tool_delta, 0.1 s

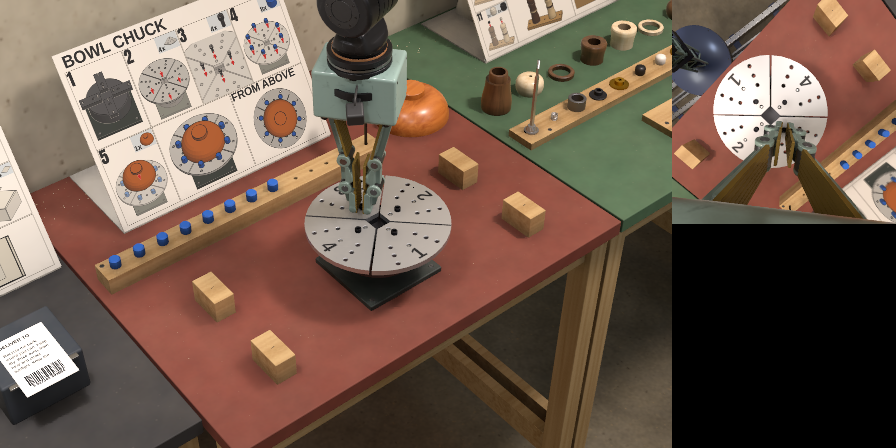R 12 1073 1304, 0 100 0, -97 0 24, 7. Camera 1192, -2 65 76, 100 3 0

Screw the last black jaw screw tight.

R500500500500500500510
